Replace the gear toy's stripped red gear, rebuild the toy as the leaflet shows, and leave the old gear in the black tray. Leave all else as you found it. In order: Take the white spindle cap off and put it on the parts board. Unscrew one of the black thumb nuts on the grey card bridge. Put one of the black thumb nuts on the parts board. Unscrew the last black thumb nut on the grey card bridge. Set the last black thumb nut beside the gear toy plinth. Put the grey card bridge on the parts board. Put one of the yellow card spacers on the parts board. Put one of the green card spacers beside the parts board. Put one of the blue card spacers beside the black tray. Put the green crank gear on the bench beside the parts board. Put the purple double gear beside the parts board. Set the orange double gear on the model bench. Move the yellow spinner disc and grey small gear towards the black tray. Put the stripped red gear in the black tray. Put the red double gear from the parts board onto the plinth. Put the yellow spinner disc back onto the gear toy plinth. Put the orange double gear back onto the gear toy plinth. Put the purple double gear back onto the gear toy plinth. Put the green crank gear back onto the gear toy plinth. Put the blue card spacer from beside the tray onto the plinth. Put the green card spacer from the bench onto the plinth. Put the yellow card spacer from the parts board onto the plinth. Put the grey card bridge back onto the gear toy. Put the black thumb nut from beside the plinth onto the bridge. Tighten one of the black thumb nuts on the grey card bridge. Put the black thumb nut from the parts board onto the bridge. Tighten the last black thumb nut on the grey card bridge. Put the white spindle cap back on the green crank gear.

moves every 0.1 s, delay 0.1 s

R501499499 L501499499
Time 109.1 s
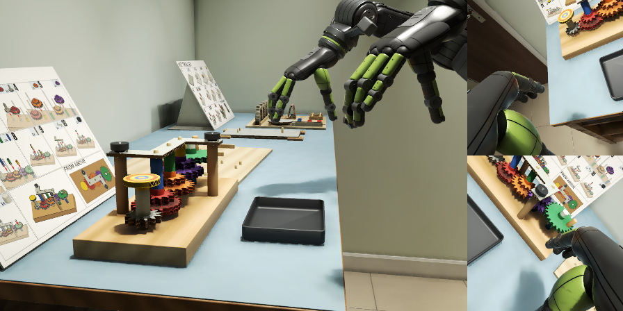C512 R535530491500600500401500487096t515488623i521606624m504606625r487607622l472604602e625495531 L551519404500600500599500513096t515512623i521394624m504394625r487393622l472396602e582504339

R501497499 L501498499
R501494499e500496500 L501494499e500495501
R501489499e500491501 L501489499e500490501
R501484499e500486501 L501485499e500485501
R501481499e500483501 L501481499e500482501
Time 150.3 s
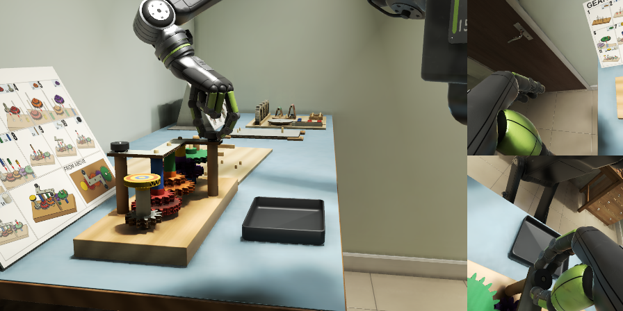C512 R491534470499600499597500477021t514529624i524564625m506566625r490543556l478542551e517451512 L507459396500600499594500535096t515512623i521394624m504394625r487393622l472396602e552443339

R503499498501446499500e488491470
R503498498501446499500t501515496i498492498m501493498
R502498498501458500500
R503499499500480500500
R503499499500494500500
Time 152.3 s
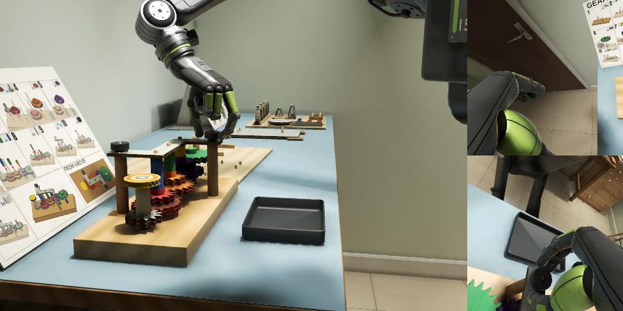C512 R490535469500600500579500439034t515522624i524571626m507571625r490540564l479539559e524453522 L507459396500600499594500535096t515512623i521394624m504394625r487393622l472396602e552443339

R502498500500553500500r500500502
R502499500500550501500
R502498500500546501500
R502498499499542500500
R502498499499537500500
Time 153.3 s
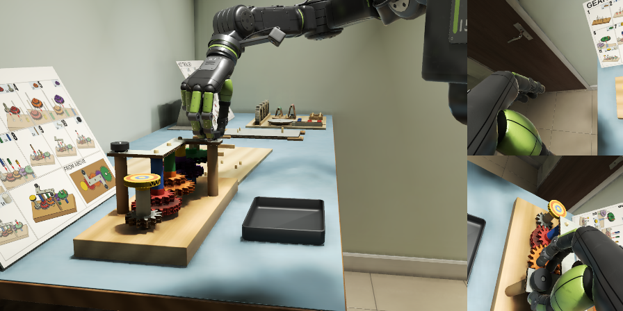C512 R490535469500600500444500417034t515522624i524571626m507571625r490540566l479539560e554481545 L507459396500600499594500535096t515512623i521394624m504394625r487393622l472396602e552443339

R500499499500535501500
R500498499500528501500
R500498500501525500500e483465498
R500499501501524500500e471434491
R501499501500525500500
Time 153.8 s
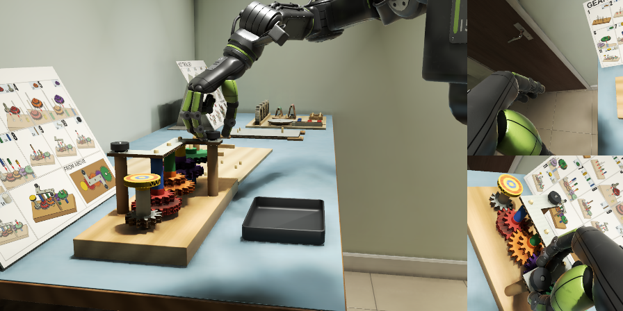C512 R490534469500600500407500464034t515522624i524571626m507571625r490540566l479539560e552477544 L508459396500600499594500535096t515512623i521394624m504394625r487393622l472396602e552443339

R502499498499530499500
R501498498499536500500
R501499498500541501500
R501499498500546500500e456471449
R501499498500550500500
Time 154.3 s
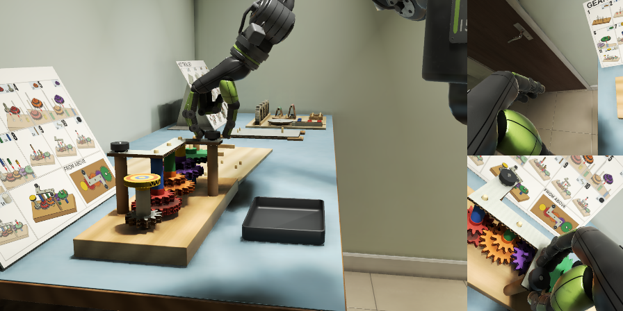C512 R490535470500600500403500525034t515522624i524571626m507571625r490540566l479539560e532449529 L508459396500600499594500535096t515512623i521394624m504394625r487393622l472396602e552443339

R500498498500553500500
R501498499500554500500
R501499500500555500500
R501499500500548500500
R501498500500527499500
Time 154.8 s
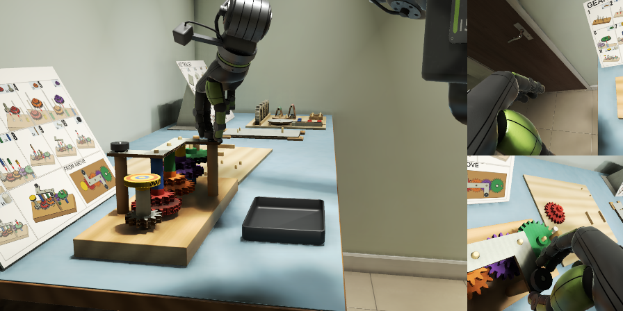C512 R490535470499600501476499597034t515522624i524571626m507571625r490540566l479539560e514445503 L507459396500600499594500535096t515512623i521394624m504394625r487393622l472396602e551443339

hold
R501498500500501500500
hold
hold
R502499500500498500500t500505500i500494500m500496501
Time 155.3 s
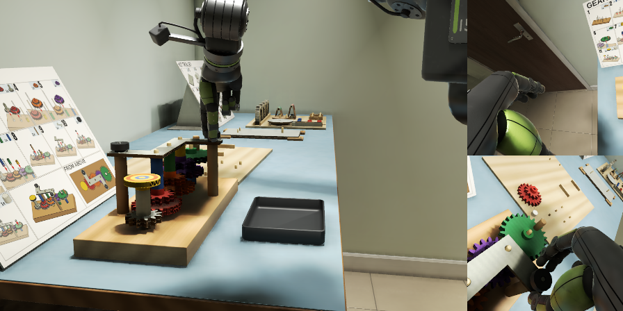C512 R490534470500600501491499600034t515522624i524571626m507571625r490540566l479539560e513445502 L508458396500600499594500535096t515512623i521394624m504394625r487393622l472396602e552443339

R502499500499496500500
R502498500499496500500t500505500i500495500m500495500
R502498500500493500500t500503499i500498499m500498499
R502498500501475500500t501508498i499495498m500497498r500500498l500501498
R502498500500456501500t501512497i499494498m499495498r500500497l501500497
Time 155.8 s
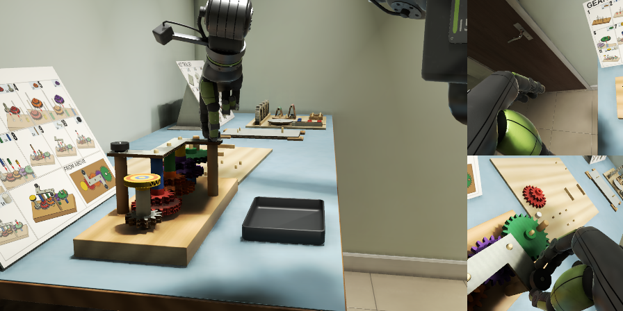C512 R490534470500600500483500599025t515527625i524566626m507567625r490540566l479539560e514444504 L507459396500600499594500535096t515512623i521394624m504394625r487393622l472396602e552443339

R503498500500448501500t500513497i499494499r500500497l501501497e519501534
R502498501500446500500t500514496i499493498r500500497l501501497
R502499501500446500500t499515496i499492498m500495499r500500497
R502499501500447501500t499516495m500495498r500500497l500500498
R502498501500455501500i499492498r500500497l500500498
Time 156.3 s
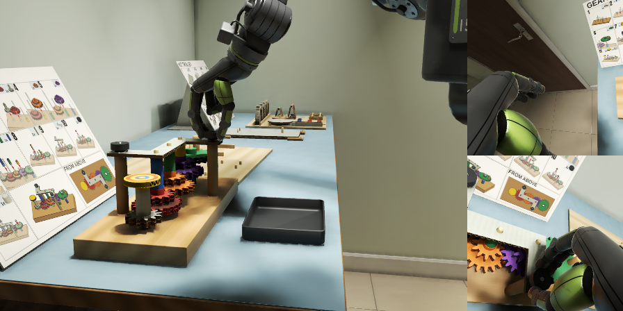C512 R490534470500600500407500536022t517528624i524565625m506565625r490540561l479540555e531448528 L508458396500600500594500535096t515512623i521394624m504394625r487393622l472396602e552443339

R501498501500463500500t498515495l500500498
R501498501501467500500i498491497r500501498l500501498e533527528
R501499500500469501500e526514518
R501499500500471501500e514487505
R501498501500472500500t498514496r500501499l500501499
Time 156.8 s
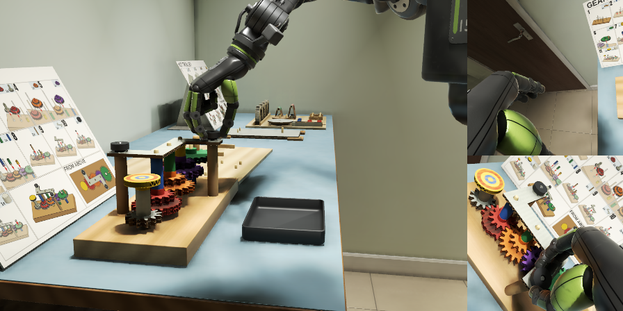C512 R490535469500600500405500470022t516529624i523565625m506566625r490541558l479541552e546454540 L507459396500600499594500535096t515512623i521394624m504394625r487393622l472396602e552443339

R501499501500473500500
R501499501500474500500
R501499502500475500500i499491498r499501499l500500499
R499499501500476500500
R499498500500477501500e468450431
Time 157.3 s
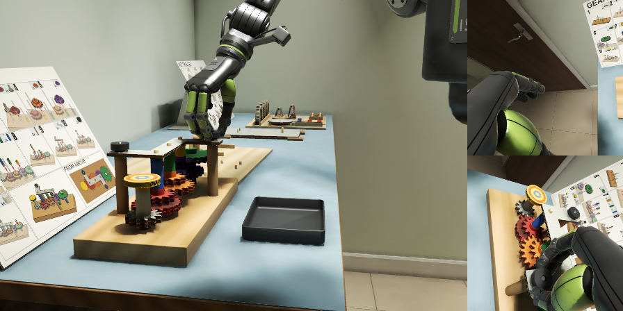C512 R490534469500600500428500431022t514529624i524566625m506567625r490542557l478542551e542435530 L507459396500600499594500535096t515512623i521394624m504394625r487393622l472396602e552443339

R499498499500472501500e474477448
R499498500500461500500e477495464
R499499500500452499500e478509479
R500499499500447499500e480519494
R500498499501446500500e482526503
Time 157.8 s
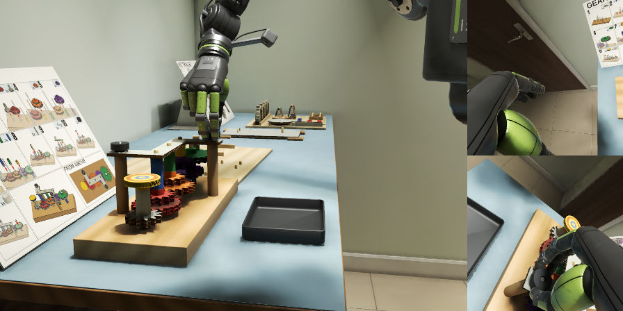C512 R490534469499600499485499401022t515528624i524564625m506565624r490542556l478542551e528423506 L508459396500600499594500535096t515512623i521394624m504394625r487393622l472396602e551443339

R500498498501446500500e482530505
R500499499501446500500e481532502
R500499499500447500500e479525489
R500499499500447500500e480519480
R500499498500446500500e482517479
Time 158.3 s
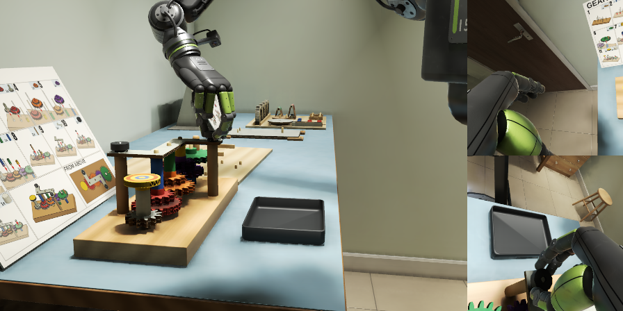C512 R491534469500600499583500444022t514528624i524564625m506565624r490542556l478542551e517438504 L507458396500600499594500535096t515512623i521394624m504394625r487393622l472396602e552443339

R501499498501446500500e485513479
R501499498501446500500e489508481
R501499498500446500500
R502498498500446500500e495502487
R502498497500452500500
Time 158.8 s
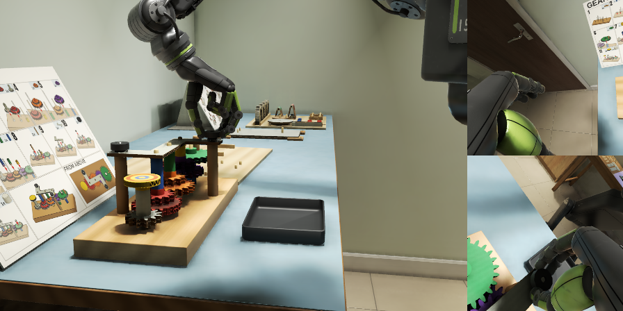C512 R491534470500600500595500532022t514528624i524564625m506565624r490542556l478542551e512441496 L507459396500600499594500535096t515512623i521394624m504394625r487393622l472396602e552443339

R502499498500473500500
hold
R503498498500499500500
hold
R502499498t500516495m501496499r500501500
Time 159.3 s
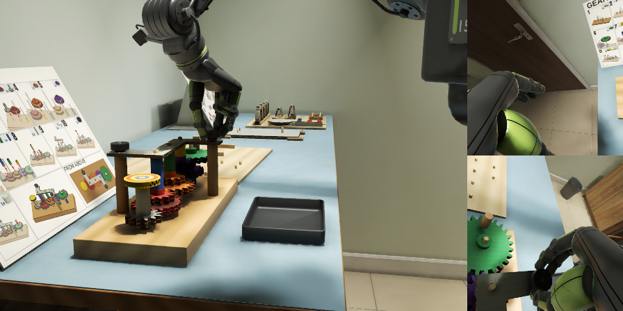C512 R490534470500600500572500570022t514528624i524564625m506565624r490542556l478542551e512440494 L507459396500600499594500535096t515512623i521394624m504394625r487393622l472396602e552443339

hold
Rt500510497i499495498m500497499
R502499499500502500500t500502500i500499500m499499500r500499500
R502499499500504500500t500498500i500501500m499501500
R502499499500504500500t500496500i500503500m500503500
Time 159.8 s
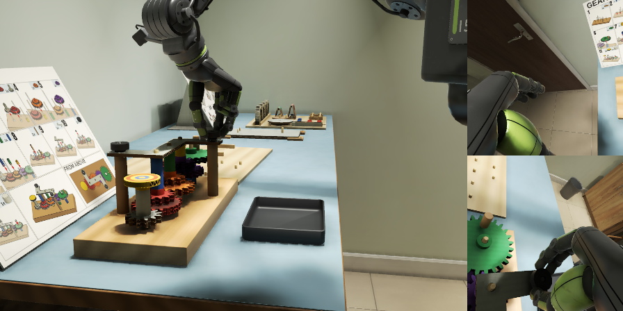C512 R490534470500600500572500569023t514528624i524565625m506566625r490543556l478542551e512440494 L507459396500600499594500535096t515512623i521394624m504394625r487393622l472396602e552443339

R502499500500510500500i500504500m500504500
R502498500500529500500m500502500e499509510
R501499501500546500500t500499500i500503500m500501500r500500503l500499503
R500499501500553500500r500499504
R501499500500554500500t501499500m500501500r500497504l501498506
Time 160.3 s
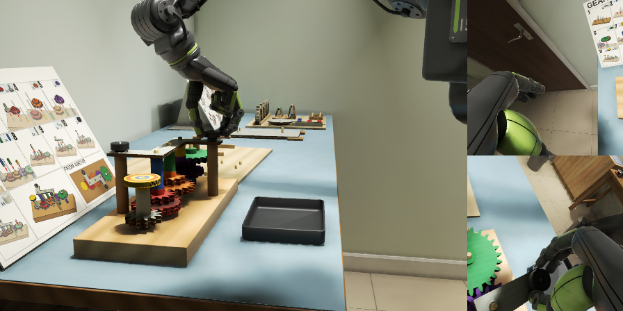C512 R491534470500600500597500523031t514524624i524570625m506570625r490542558l478541552e513444501 L507459396500600500594500535096t515512623i521394624m504394625r487393622l472396602e551443339

R502498500500554501500r500499505l500500503
R502498500500553501500r500500504l500500503e519506537
R502499500500553500500r500501503
R502499500499553500500r500500502
R502498499499554501500m501500500r500500502l501500501
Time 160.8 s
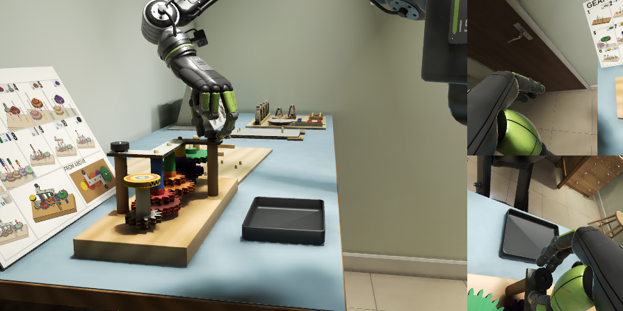C512 R491535470500600500577500436033t515523624i524570625m506570625r490540564l478540557e521446516 L508459396500600499594500535096t515512623i521394624m504394625r487393622l472396602e552443339

R502498499500554500500
R502498499500553500500
R503499497500553500500l500499501
R502499497500553500500
R501498498500554501500
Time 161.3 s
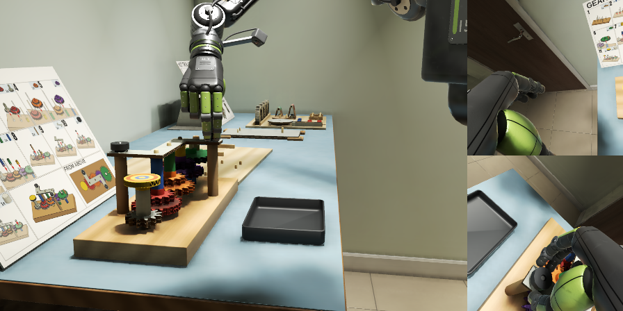C512 R490535469500600500486500401033t515523624i524570625m507570625r490540566l479540558e538441531 L508458396500600499594500535096t515512623i521394624m504394625r487393622l472396602e552443339

R500498498500554501500l501500501
R500498499500554501500
R500500500501554500500
R500500500501552500500
R500499499500547501500e480493459
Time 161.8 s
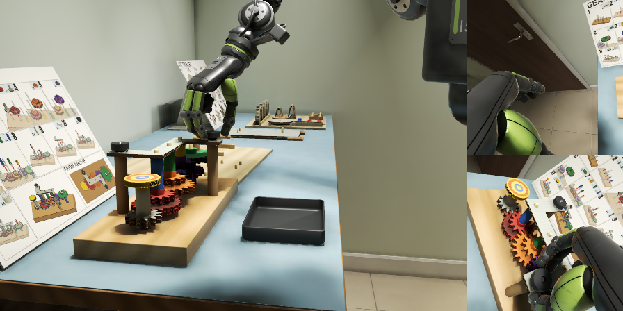C512 R490534469500600500404500471033t515523624i524570625m507570625r490540566l479539560e532417503 L507459396500600499594500535096t515512623i521394624m504394625r487393622l472396602e552443339

R501499499500542501500e484504478
R502499499501544500500e483513489
R501499499501549500500e479523498
R501499498500552500500e476533506
R502500499499553499500e477540510
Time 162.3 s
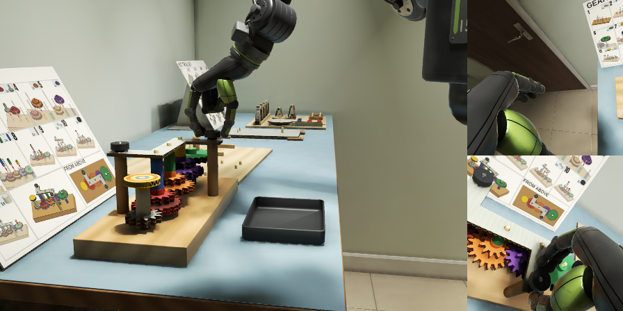C512 R490534470499600500418499557033t515523624i524570625m507570625r490540566l479539560e522426499 L508458396500600499594500535096t515512623i521394624m504394625r487393622l472396602e551443339

R502499500500554499500e479539506
R501499500500553499500
R501499499500539499500
R501498498500517500500
hold
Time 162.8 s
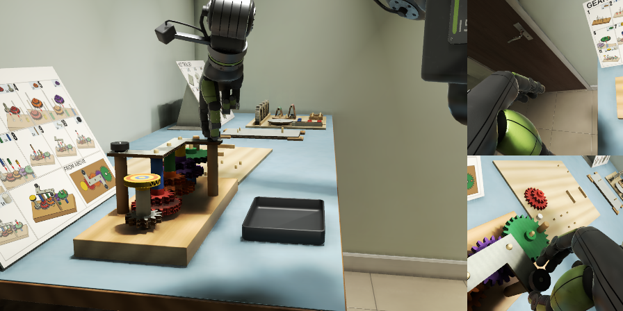C512 R490534470500600500487500599033t515523624i524570625m507570625r490540566l479539560e515437498 L507459396500600499594500535096t515512623i521394624m504394625r487393622l472396602e552443339

R502499500500500500500
hold
Re498509506
R500499499e497518513
Re498520516
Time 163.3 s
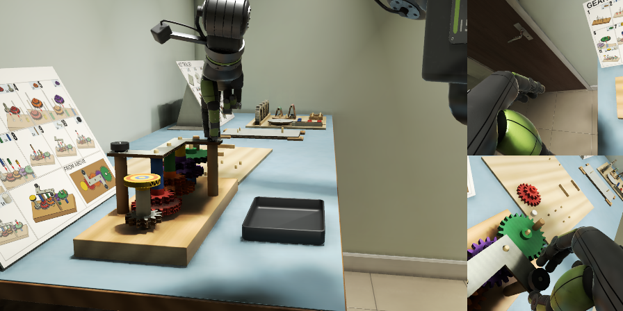C512 R490534470500600500491500600033t515523624i524570625m507570625r490540566l479539560e514439499 L508458396500600499594500535096t515512623i521394624m504394625r487393622l472396602e552443339

Re498522514
Re499519512
hold
hold
hold
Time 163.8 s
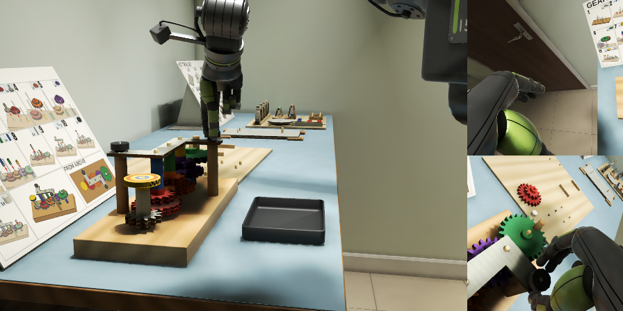C512 R490534470500600500491500600033t515523624i524570625m507570625r490540566l479539560e514448505 L507459396500600499594500535096t515512623i521394624m504394625r487393622l472396602e552443339

hold
hold
R501499500500498500500t500504500i500495500m500496500
R500499500500497500500e500496498
R500499500500497500500i500495500m500496500e500494496
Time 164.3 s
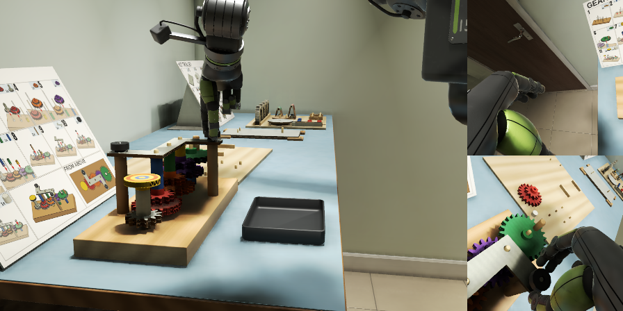C512 R490534470500600500489500599031t515524624i524569625m507570625r490540566l479539560e514448505 L507459396500600499594500535096t515512623i521394624m504394625r487393622l472396602e552443339

R501499499500493501500t500500501i499500500m499500500e501494497
R502500500500475501500t501506499i499498499m499498499r500500499l500500499
R502499500500456500500t501513497i499495498m500495498r500500497l500500497
R503498501500448500500t501516495i499493498m500494498
R503498501500446500500r500500497l501500497
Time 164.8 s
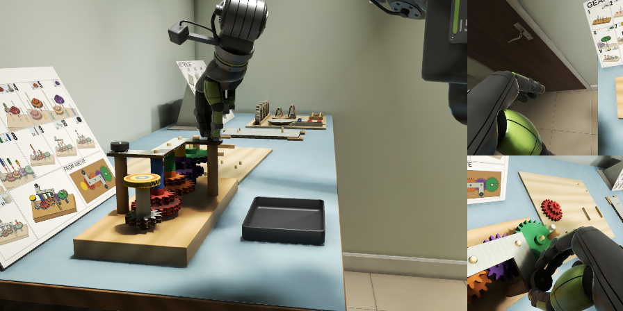C512 R490534470500600500453500588023t516527624i523565625m506566624r490540565l479539558e517445509 L507459396500600500594500535096t515512623i521394624m504394625r487393622l472396602e552443339

R502498501500446500500t499516495i499492498m500493498r500500497
R501498501500448501500t498515496l501501498
R501499501500456501500t497515496r500500497l500500498
R501499502501465501500l500500498
R501499502501470500500r500501497l500500498e535537532
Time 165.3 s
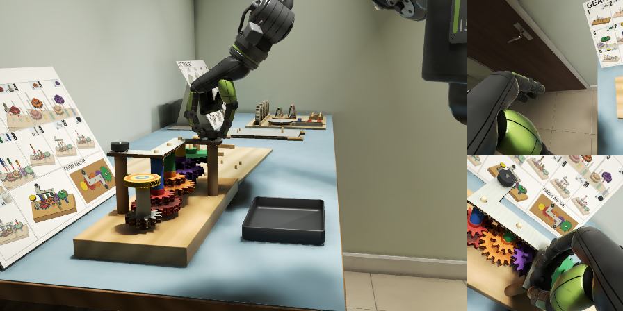C512 R490534469500600500401500512022t518528624i523565625m506565624r490540560l479540554e535451533 L508458396500600499594500535096t515512623i521394624m504394625r487393622l472396602e552443339

R501499502500472500500
R501499502500473500500
R500499501500474500500t496514496r500501498l500501499
R500499501500475500500
R500500502500474500500
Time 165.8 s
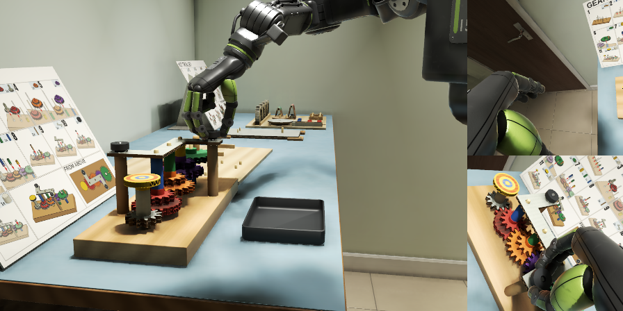C512 R490534469500600500411500455022t517528624i523565625m506565625r490541557l479541552e554481545 L508459396500600499594500535096t515512623i521394624m504394625r487393622l472396602e551443339

R500500502500468500500r499501499l500501499
R500499502500463500500
R500499502500461500500
R500499502500463500500
R499499503500465500500e472444487
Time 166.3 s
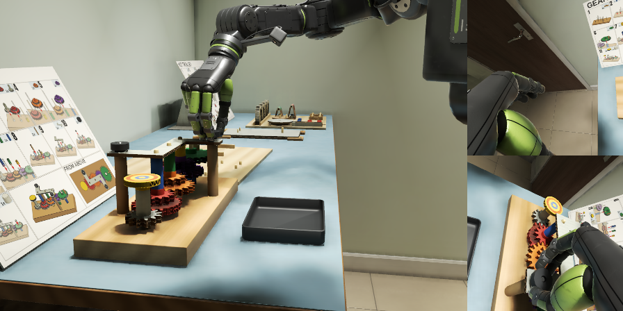C512 R490534469500600500450500413022t516528624i523565625m506566625r490542556l478542551e553477545 L508459396500600499594500535096t515512623i521394624m504394625r487393622l472396602e551443339

R499499503500465500500
R499499502500460500500
R498499502500456500500
R498499501500452500500
R499499500500448500500t498512496i499490497m499490496r500501500
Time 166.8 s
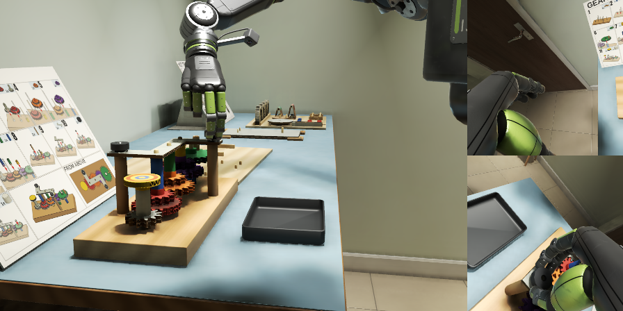C512 R490534469499600500521500402022t516530624i524566625m507567625r490542556l478542551e536456534 L508459396500600499594500535096t515512623i521394624m504394625r487393622l472396602e552443339

R499499499500446500500
R499499498500446500500
R499498498501446500500
R500498499501446500500
R500498498501446500500
